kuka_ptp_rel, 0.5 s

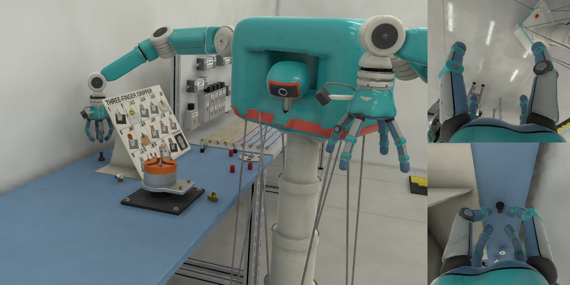R joints 3 90 -38 65 107 -58 79, 253 -738 92, 0 1 -100, -32 -95 -1, 34, tips 0 -24 123, 24 0 123, 0 23 123, -24 0 123. L joints 37 81 -24 127 -86 102 -37, 336 366 306, 0 0 -100, 0 -100 0, 126, tips 0 73 123, 73 0 123, 0 -73 123, -73 0 123. Torso joints 553. Base. Camera 1078 736 536, -67 -69 -26, -72 69 3

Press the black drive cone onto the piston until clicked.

R: PTP_REL {A1 -1.47, A2 0.19, A3 0.31, A4 -0.40, A5 1.22, A6 0.81, A7 -0.88}
L: PTP_REL {A1 -0.03, A2 -0.02, A3 -0.01, A4 0.11, A5 -0.04, A6 -0.03, A7 0.10}
